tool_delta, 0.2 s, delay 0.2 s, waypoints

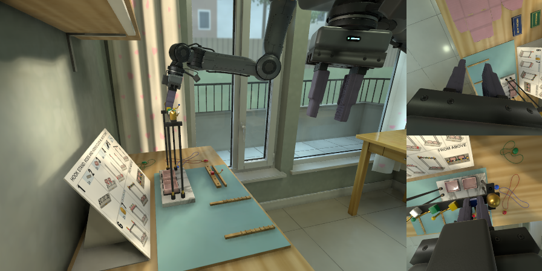R -144 130 848, -26 96 -6, -25 0 97, 13. L 205 68 340, -15 99 -6, -96 -13 25, 34. Base. Camera 472, -1 30 96, 100 2 0

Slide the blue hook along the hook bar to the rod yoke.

R499499503500499501487 L500499500 B500500500
